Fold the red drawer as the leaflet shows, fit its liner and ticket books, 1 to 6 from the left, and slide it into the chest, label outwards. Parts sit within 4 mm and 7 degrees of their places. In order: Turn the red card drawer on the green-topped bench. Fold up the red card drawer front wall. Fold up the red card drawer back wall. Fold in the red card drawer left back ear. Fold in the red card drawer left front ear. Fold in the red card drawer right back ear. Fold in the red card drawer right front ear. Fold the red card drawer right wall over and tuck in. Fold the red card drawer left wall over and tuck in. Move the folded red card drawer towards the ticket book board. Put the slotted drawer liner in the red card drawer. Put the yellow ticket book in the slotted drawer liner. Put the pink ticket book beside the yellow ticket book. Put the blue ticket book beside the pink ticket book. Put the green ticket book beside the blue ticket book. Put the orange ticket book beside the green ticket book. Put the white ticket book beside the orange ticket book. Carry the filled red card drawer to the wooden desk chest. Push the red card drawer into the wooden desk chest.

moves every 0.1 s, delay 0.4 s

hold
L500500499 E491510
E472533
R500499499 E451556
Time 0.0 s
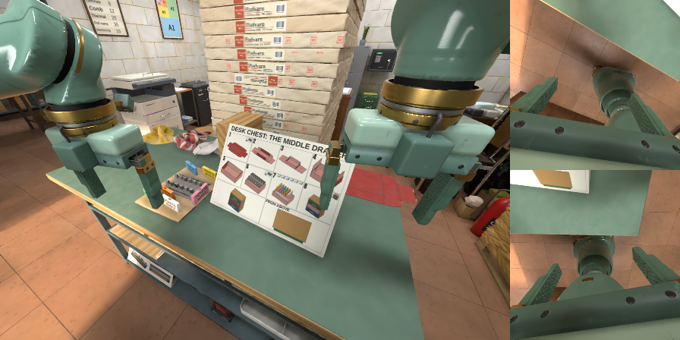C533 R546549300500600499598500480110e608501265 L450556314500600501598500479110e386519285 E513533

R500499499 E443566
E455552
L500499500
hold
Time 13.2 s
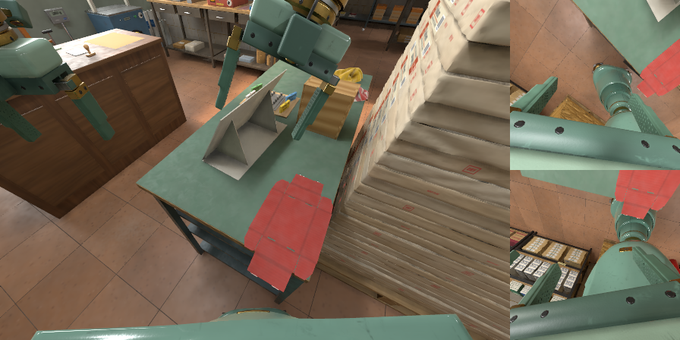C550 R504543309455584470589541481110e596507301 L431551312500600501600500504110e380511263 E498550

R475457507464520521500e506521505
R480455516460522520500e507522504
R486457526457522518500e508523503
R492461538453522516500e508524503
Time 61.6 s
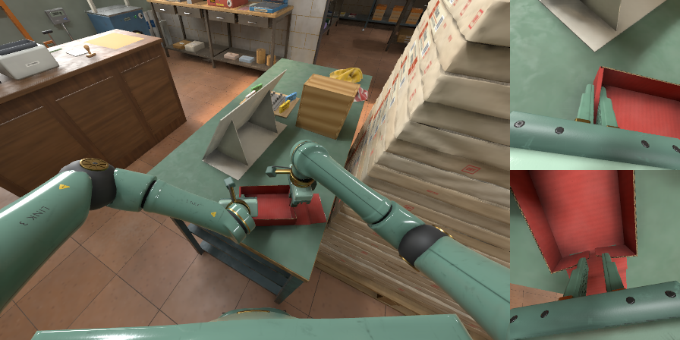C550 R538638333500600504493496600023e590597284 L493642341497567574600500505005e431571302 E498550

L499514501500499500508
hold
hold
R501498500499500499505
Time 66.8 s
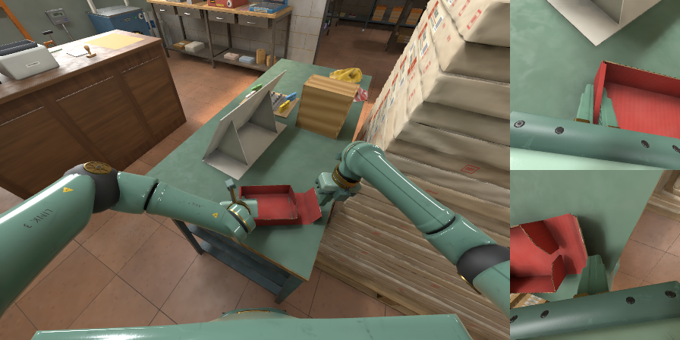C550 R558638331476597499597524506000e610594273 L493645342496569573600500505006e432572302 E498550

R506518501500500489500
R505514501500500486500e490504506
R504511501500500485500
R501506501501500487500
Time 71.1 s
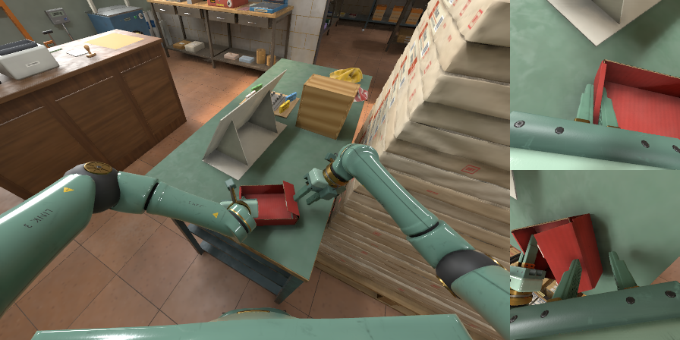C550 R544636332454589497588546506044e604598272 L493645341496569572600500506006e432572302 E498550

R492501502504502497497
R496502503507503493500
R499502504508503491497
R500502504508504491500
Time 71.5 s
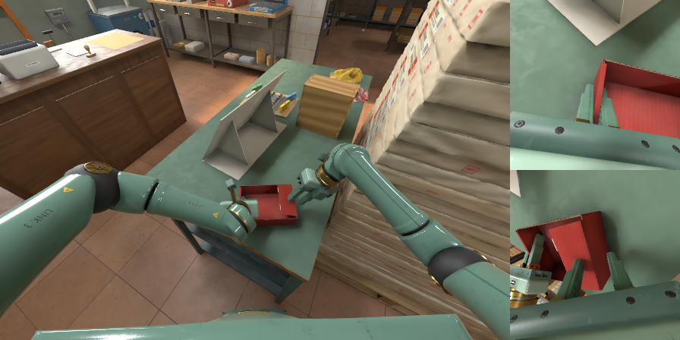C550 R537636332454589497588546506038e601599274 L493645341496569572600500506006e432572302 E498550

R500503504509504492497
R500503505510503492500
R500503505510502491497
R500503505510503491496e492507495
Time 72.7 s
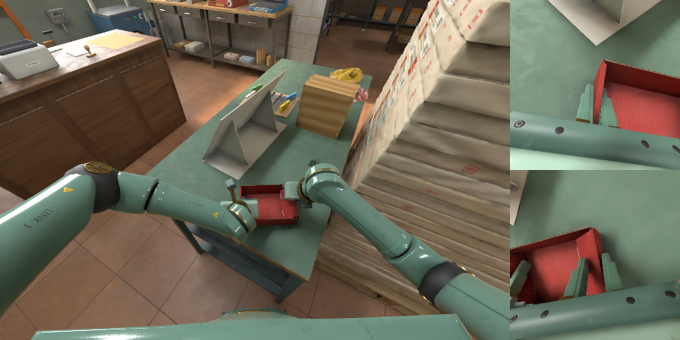C550 R536638337487589543599511506022e596605268 L493645341496569572600500506006e432572302 E498550

R502506507513500497500
R503506507512500499497
R504506508511500500500
R504506508510500500497
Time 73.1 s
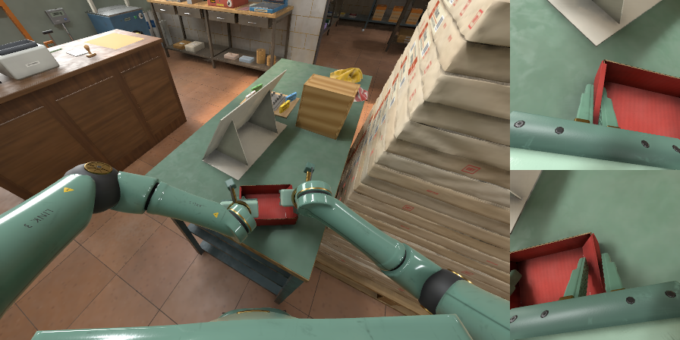C550 R537641340495580560600501506019e596607265 L493645341496569572600500506006e432573302 E498550

R503505506507500500500
hold
hold
R502501502499501499497
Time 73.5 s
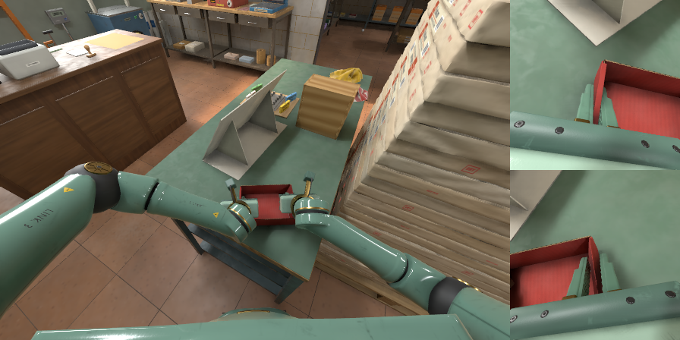C550 R537643342495569573600500507014e598607261 L493645342496569572600500506006e432572302 E498550

R503501502
hold
hold
R502501502500501500497
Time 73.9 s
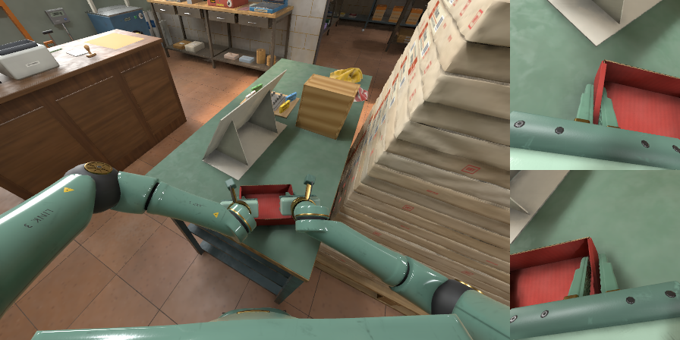C550 R537643342495567574600500507012e598607261 L493645341496569572600500506006e432572302 E498550

hold
R503500502
R503500502500500500497
hold
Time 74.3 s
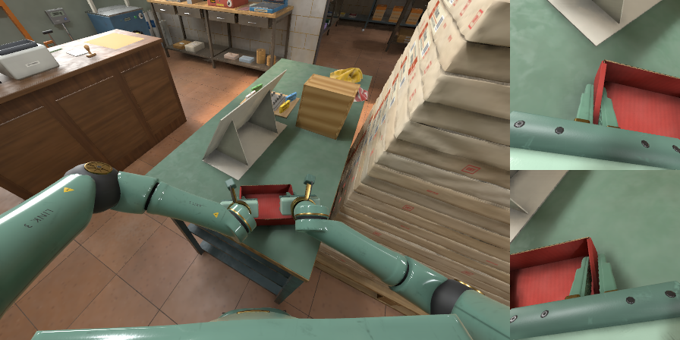C550 R537643342495567574600500506008e598607261 L493645341496569572600500506006e432572302 E498550

hold
hold
hold
R503499502499500501507
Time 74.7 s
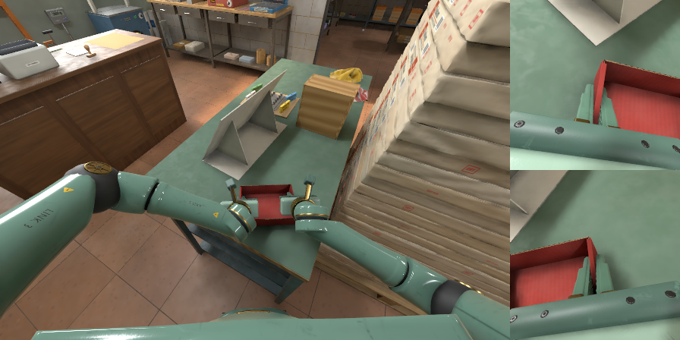C550 R537643342496567574600500506006e598607260 L493645341496569572600500506006e432572302 E498550

R502500502499500501508
R502504502
R501509502
R501515502
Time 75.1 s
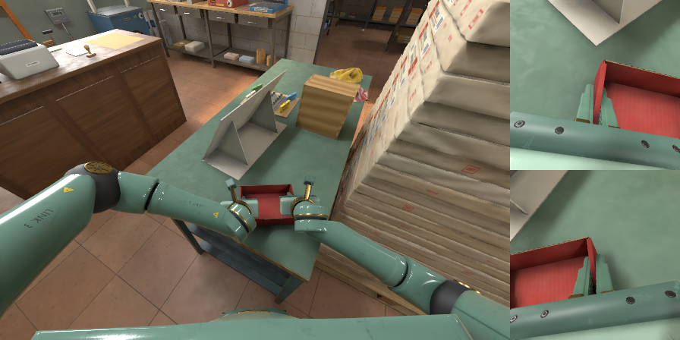C550 R537643342496567574600499506006e598607261 L493645341496569572600500506006e432572302 E498550

R500520502
R500519501
R500515501499499501508e502499502
hold
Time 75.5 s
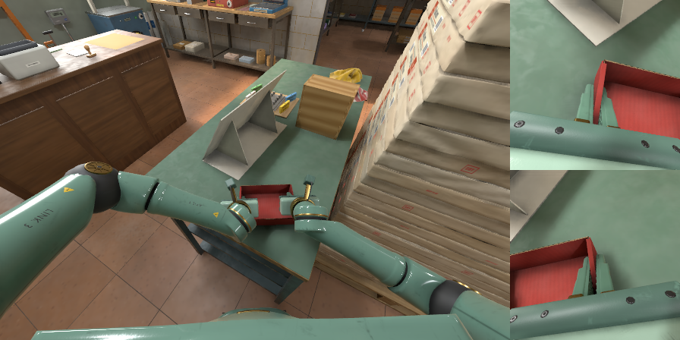C550 R537644343497566575600499505006e598608261 L493646342496569572600500506006e432573303 E498550

hold
hold
hold
R500501502500500500500
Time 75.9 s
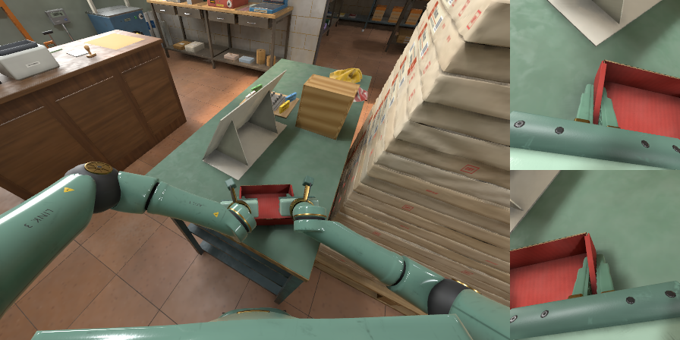C550 R537646343496568573600500506007e598607262 L493646342496569572600500506006e432573303 E498550

hold
hold
R500501502
hold
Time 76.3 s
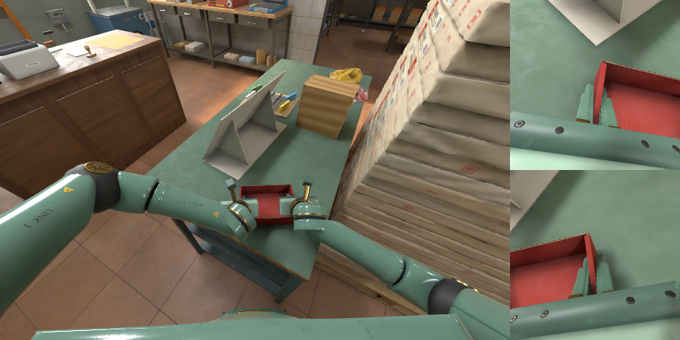C550 R537646343497569572600499505006e598607261 L493645342496569572600500506006e432572302 E498550

R500501501500500500500 L499509501
hold
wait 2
R500501501500500500515 L499508501503500500507
R500499501501500500511 L499507501502500500500
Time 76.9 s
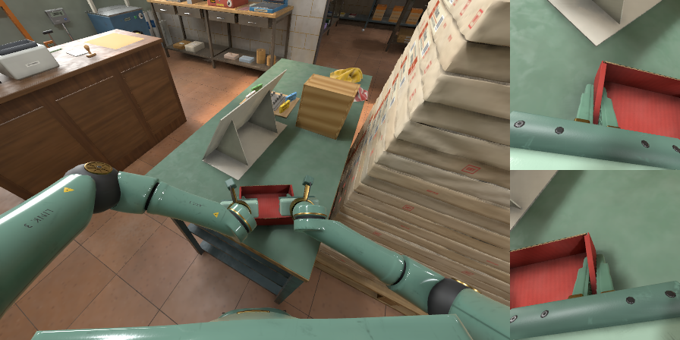C550 R537646342496569572600499506006e598607261 L493645341496569572600500506006e432573302 E498550

R500494499502500501500 L499505501
R500487495500500501500 L499503501501500500500
R500477491495500500500 L499502501
R502470489491500499500 L499499501501500500500
R508465486485500499500e496499508 L499491501
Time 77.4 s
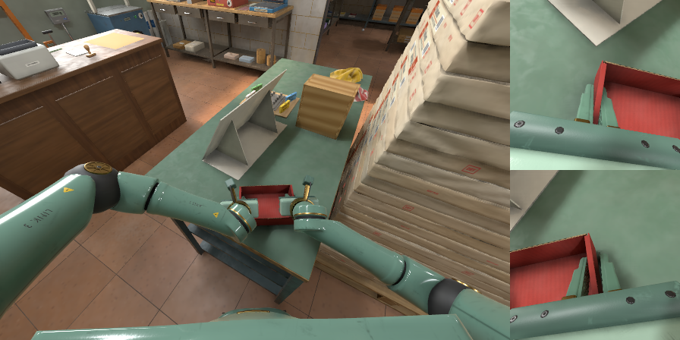C550 R537645342496568573600500506017e598607260 L493645341496569572600500506006e432572302 E498550

R518463483480501499500e496498511 L499482499
R533468481480501499500e505495508 L497476493
R544474481481500500500e518489505 L494475487500501500500
R551475482482501499500e529481507 L491475481
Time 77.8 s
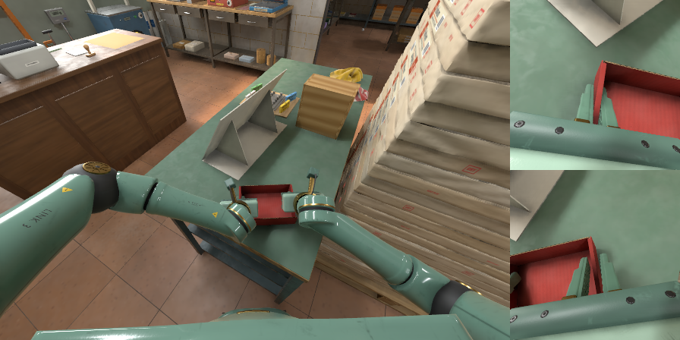C550 R539632337496577563600500506018e598607261 L493644341496569573600500506006e431572302 E498550

R552475482482501499503e539469510 L489476476500501500500
R552475482481501499500e548457510 L488477474
R548476483483501499500e547453507 L488478476500501500500
R531485489489501500500e529468503 L493486485
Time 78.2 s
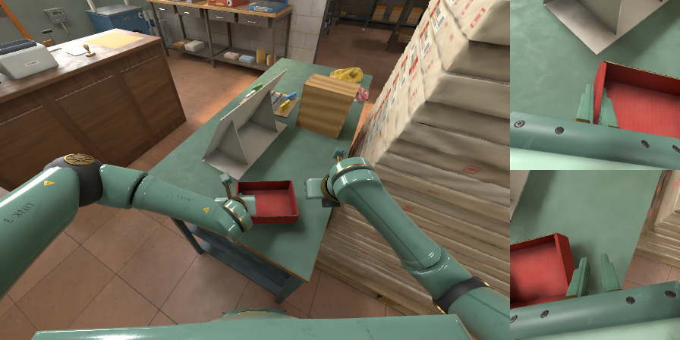C550 R557620329498592539600500505017e605602264 L490633336497569573600499505006e425567302 E498550

R511495496495501500500
R501499500
hold
hold
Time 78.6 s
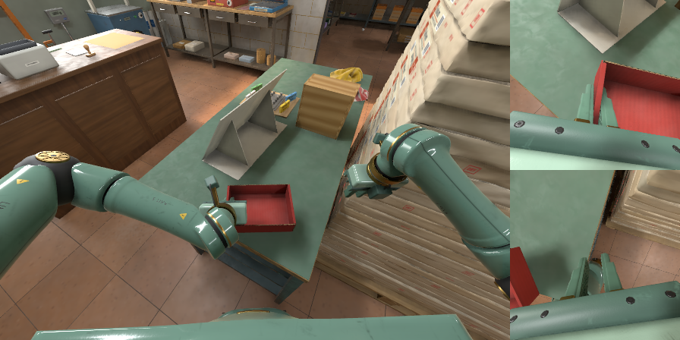C550 R575611322499598519600500504020e622586266 L486624326499569573600499503006e419565301 E498550

hold
hold
L499500499
R500500498 L499500498
hold
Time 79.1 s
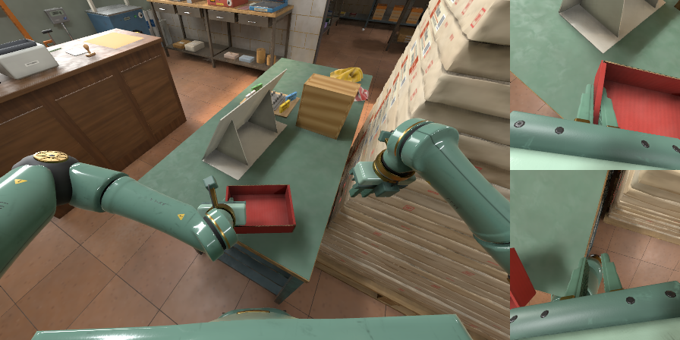C550 R576610322499599517600500503020e623585266 L486624326498569573600499503006e419565301 E498550

hold
hold
B500501499
B500504497
B500508495
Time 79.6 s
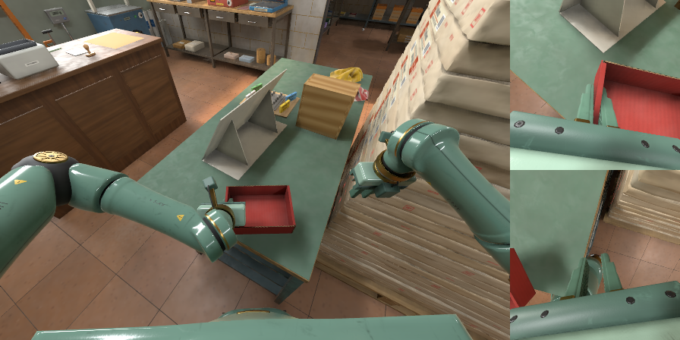C550 R576610322499599517600500503020e623585266 L486624326498569573600499503006e419565301 E498550

B500512492
B501516489
B501520486
B501524482
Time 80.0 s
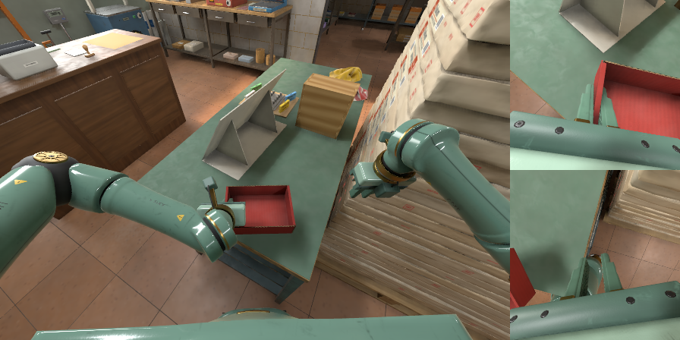C550 R576610322499599517600500503020e622585266 L485624326498569573600500503006e419565301 E498550

B502528480
B502532477
B502536474
B502539472
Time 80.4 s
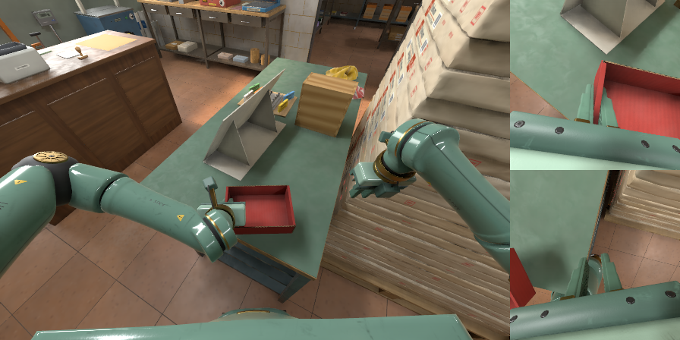C550 R576610322499599517600500503020e623585266 L486624326498569573600500503006e419565301 E498550

B502542470
B502545468
B503549465
B503552463
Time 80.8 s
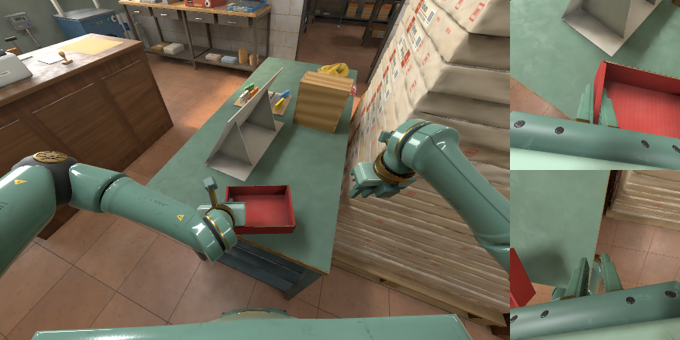C550 R576610322499599517600500503020e623585266 L486624326498569573600499503006e419565301 E498550

B503554462
B504556460
B504558458
B504561456
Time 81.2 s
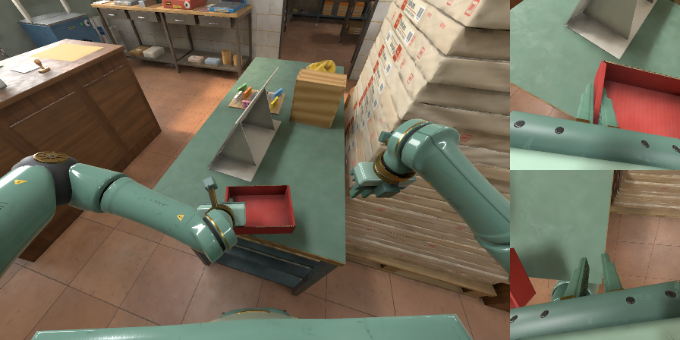C550 R576610322499599517600500503020e623585266 L486624326498569573600499503006e419565301 E498550

B505563455
B505564455
B504564455
B504565453
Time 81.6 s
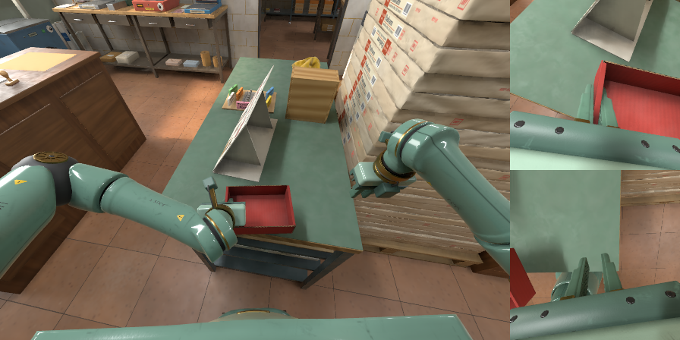C550 R576610322499599517600500503020e623585266 L486624326498569573600500503006e419565301 E498550

L500499499 B505566452
B505568452
B505566453
B505567452
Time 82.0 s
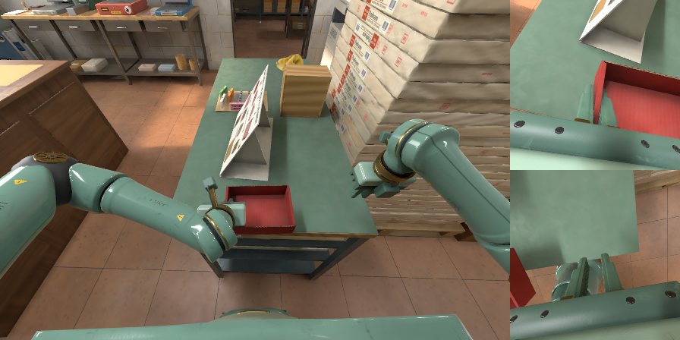C550 R576610322499599517600500503020e623585266 L486624326498569573600499503006e419565301 E498550

B505567452
B505566453
B505565454
B504565453
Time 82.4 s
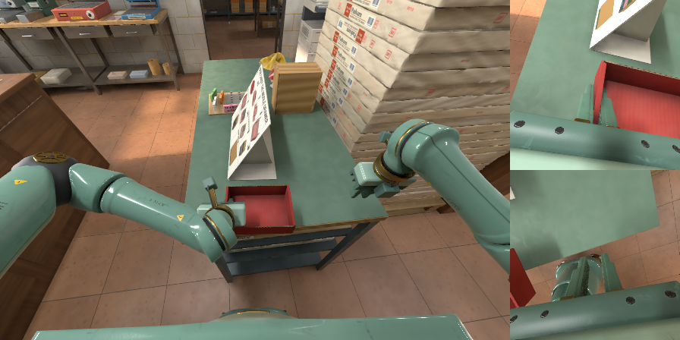C550 R576610322499599517600500503020e623585266 L486624326498569573600499503006e419565301 E498550

B504563454
B504561456
B504560457
B504558459
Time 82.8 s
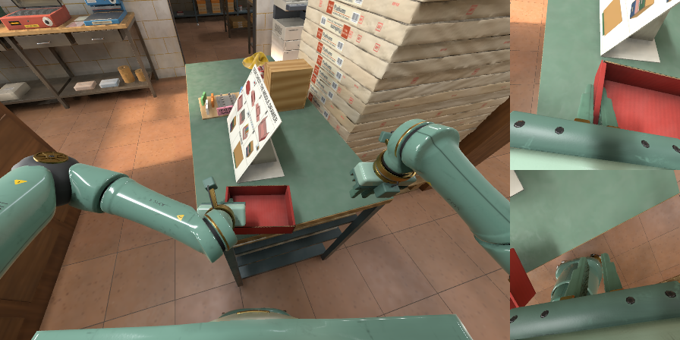C550 R576610322499599517600500503020e623585266 L486624326498569573600499503006e419565301 E498550

B504555461
B504553463
B503551464
B503547466
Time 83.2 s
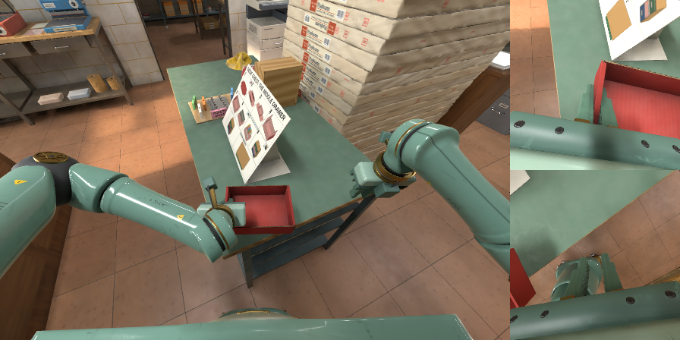C550 R576610322499599517600500503020e623585266 L486624326498569573600499503006e419565301 E498550

B503544469
B502541471
B502537473
B502534475
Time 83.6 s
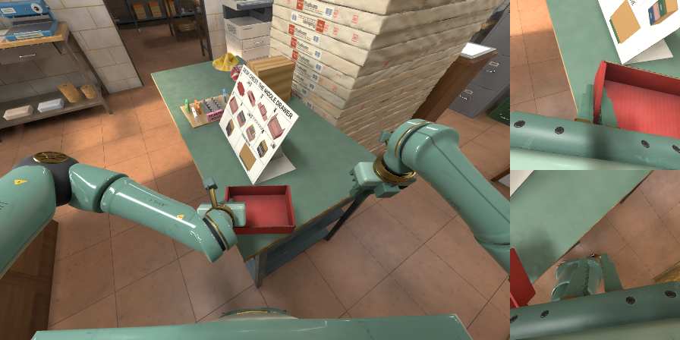C550 R576610322500599517600500503020e623585266 L486624326498569573600499503006e419565301 E498550

B501531478
B501527481
B501523484
B501518487
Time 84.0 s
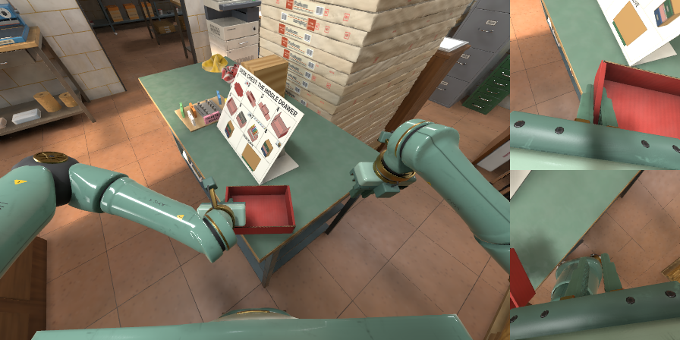C550 R576610322499599517600500503020e623585266 L486624326498569573600499503006e419565301 E498550

B500514490
B500510493
B500506495
hold
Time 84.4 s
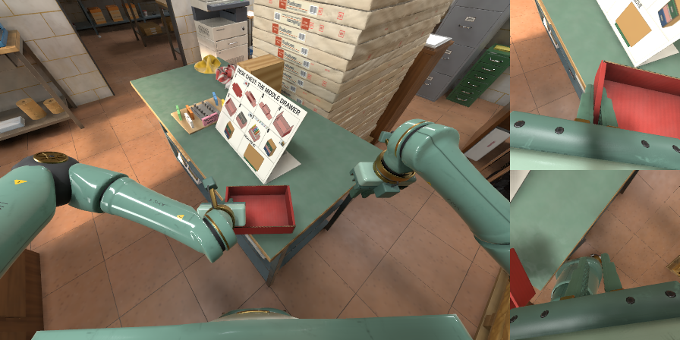C550 R576610322500599517600500503020e623585266 L486624326498569573600499503006e419565301 E498550

R501500500
hold
hold
hold
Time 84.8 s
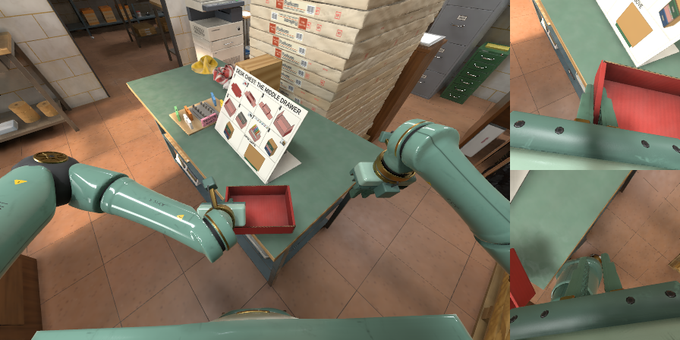C550 R576610322500599517600500503020e623585266 L486624326498569573600499503006e419565301 E498550

B501502499
B502506496
B504511491
B507516487
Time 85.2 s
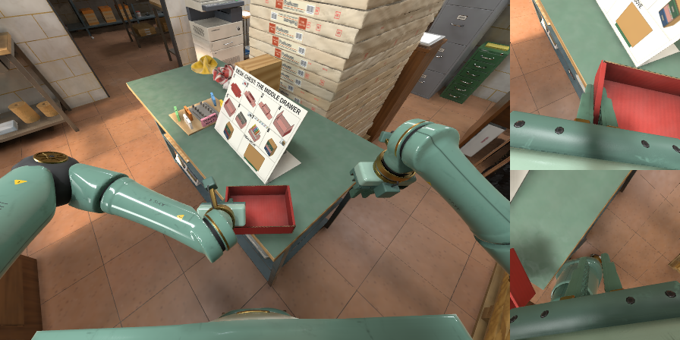C550 R576610322499599517600500503020e623585266 L486624326498569573600499503006e419565301 E498550

B509522484
B511527480
B514532475
B516538471
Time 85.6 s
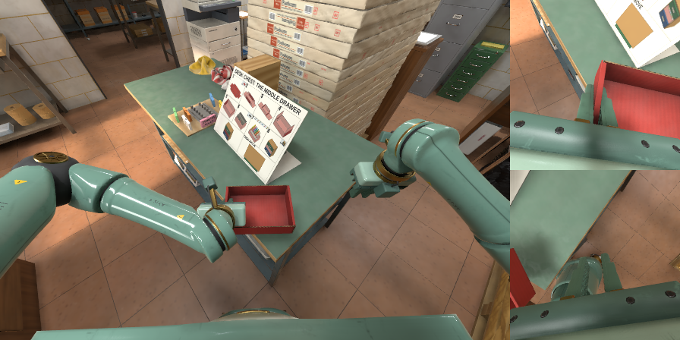C550 R576610322499599517600500503020e623585266 L486624326498569573600500503006e419565301 E498550

B518542468
B520545465
B522550462
B523554459
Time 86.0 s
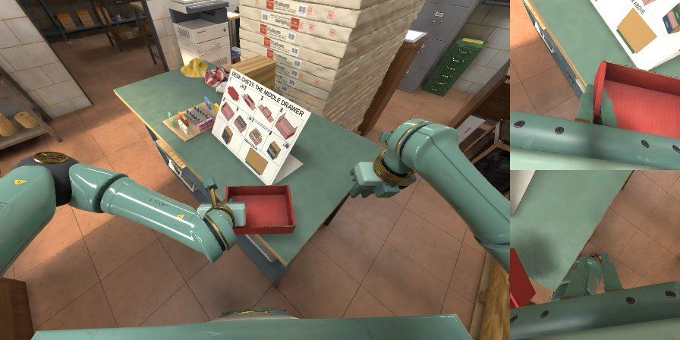C550 R576610322499599517600500503020e622585266 L485624326498569573600500503006e419565301 E498550

B525557457
B526559455
B527561453
B528563452
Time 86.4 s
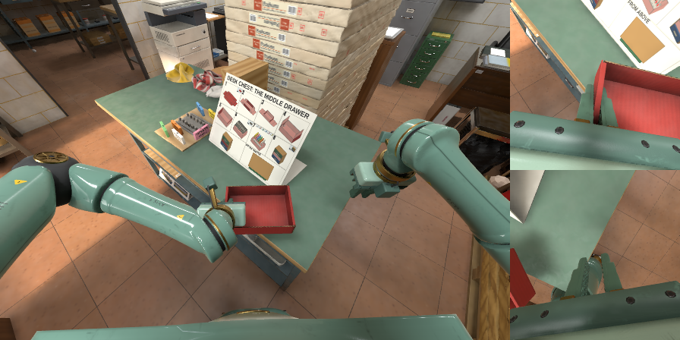C550 R576610322499599517600500503020e622585266 L485624326498569573600500503006e419565301 E498550

B529565450
B530566449
B530566450
B529565450
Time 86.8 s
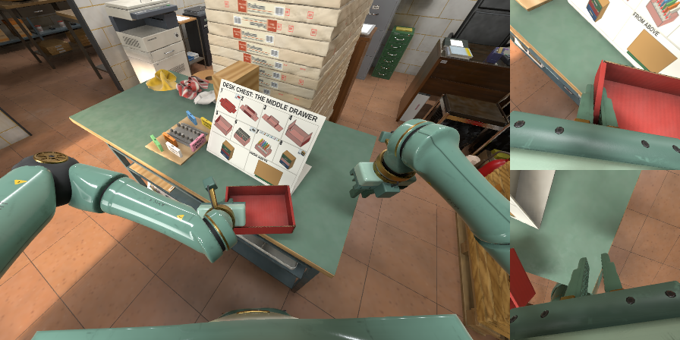C550 R576610322499599517600500503020e623585266 L486624326498569573600500503006e419565301 E498550

B529565450
B529564451
B528563451
B528562452
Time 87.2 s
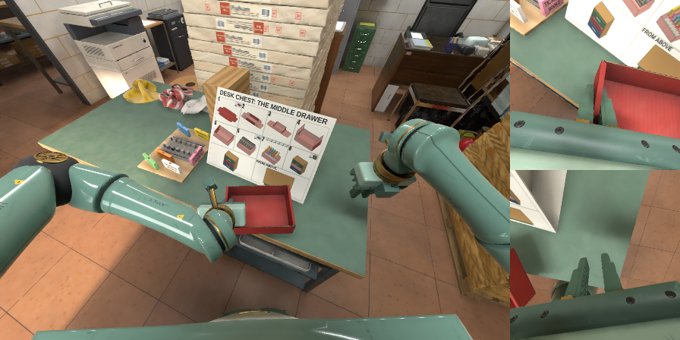C550 R576610322499599517600500503020e623585266 L486624326498569573600499503006e419565301 E498550

B526559455
B525557456
B524554459
B522550462
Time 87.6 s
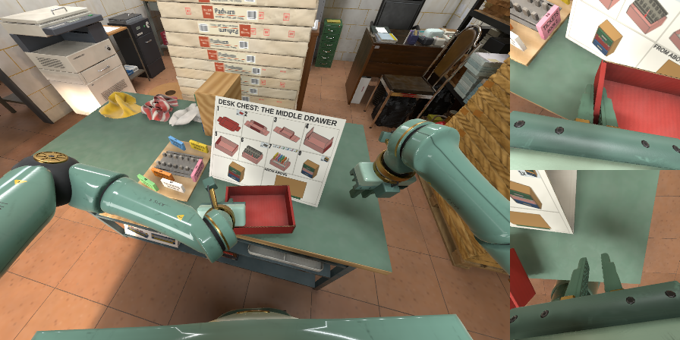C550 R576610322500599517600500503020e623585266 L486624326498569573600499503006e419565301 E498550

B520547464
B518543468
B516537472
B514533474
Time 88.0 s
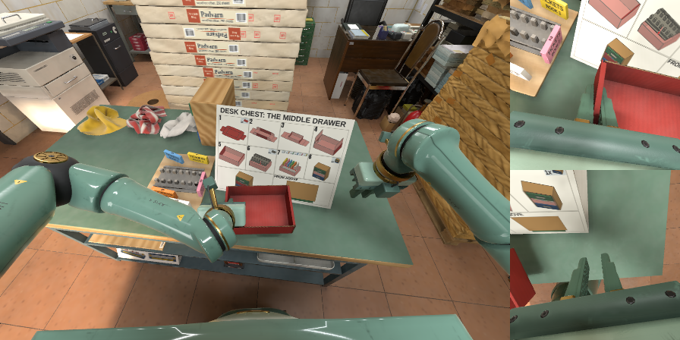C550 R576610322500599517600500503020e623585266 L486624326498569573600499503006e419565301 E498550

B512528479
B510523483
B507517487
B504512491
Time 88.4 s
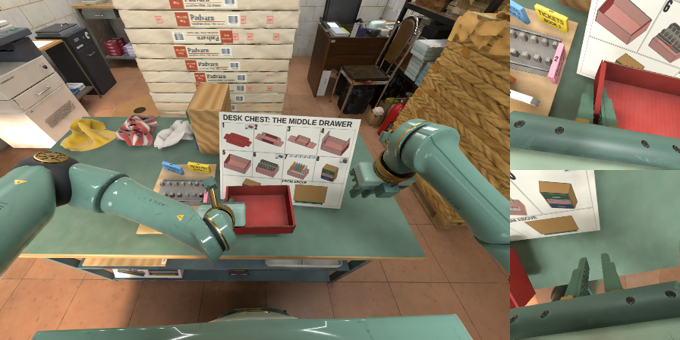C550 R576610322500599517600500503020e623585266 L486624326498569573600499503006e419565300 E498550

B502507495
hold
hold
hold
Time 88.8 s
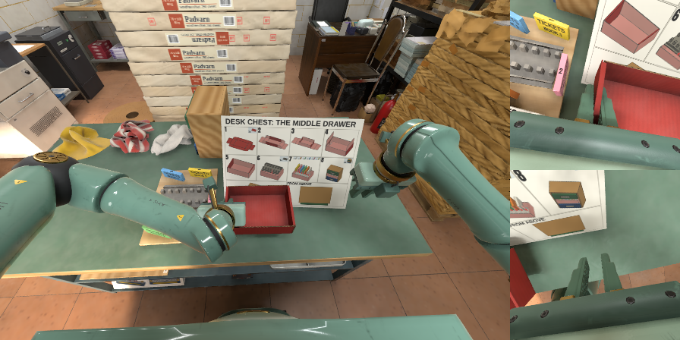C550 R576610322500599517600500503020e623585266 L486624326498569573600499503006e419565300 E498550

L499512491500499500500e498519491
L497524483500498500500e497533484
L497529483501498500500e497536481
L498529488e499528483
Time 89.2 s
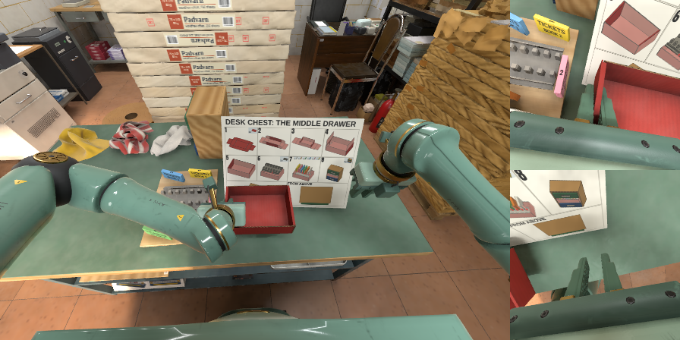C550 R576610322499599517600500503020e623585266 L486624326498569573600499503006e419565301 E498550

L499528493e500521487
L500527497e500518487
L500520499
L499512499
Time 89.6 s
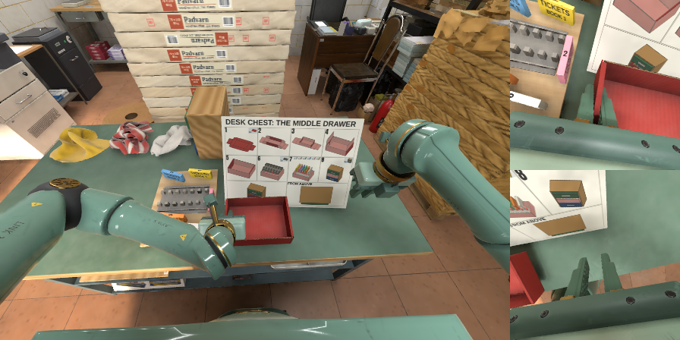C550 R576610322499599517600500503020e623585266 L485636320496568573600500506006e418579293 E498550

L500505499
L500503499
hold
hold
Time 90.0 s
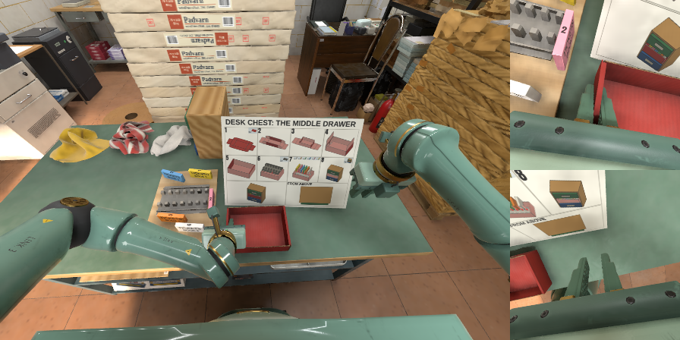C550 R576611322499599517600500503020e623585266 L485645319496569573600500506006e419585290 E498550

L500499500500500500500
hold
L500499500
hold
L500500499500500500515
L500500500500500500511
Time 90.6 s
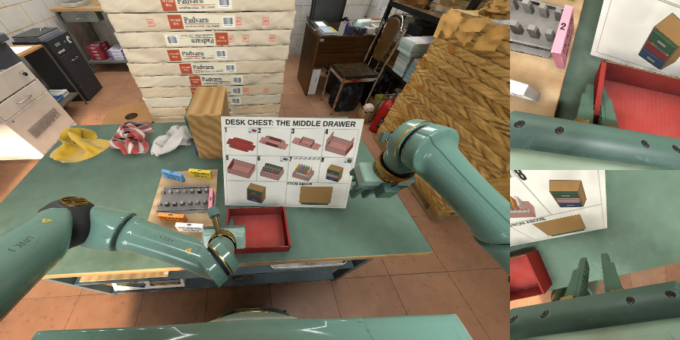C550 R576611322499599517600500503020e623585266 L485645319497570572600500505006e418584290 E498550

L500499500
L500492497501500500500
L499482493501499500500
L499474490497499500500e494497500
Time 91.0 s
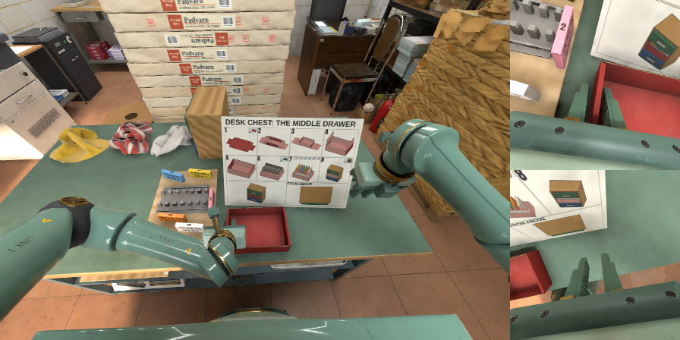C550 R576611322499599517600500503020e623585266 L485645319497570572600499505017e419584290 E498550

L500468488492500500507e494491504
L504468489486507503500
L509472491483518507513
L514480495482529510500
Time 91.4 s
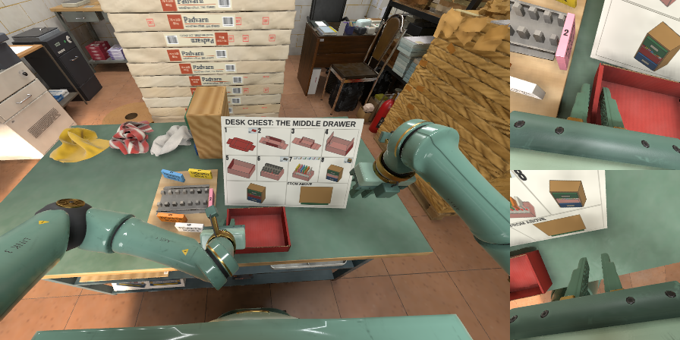C550 R576610322499599517600500503020e623585266 L485638316496571571600499506017e417584289 E498550

L517487498483537512511
L518491499485542513500
L518491500485544513511
L517491500485543513500
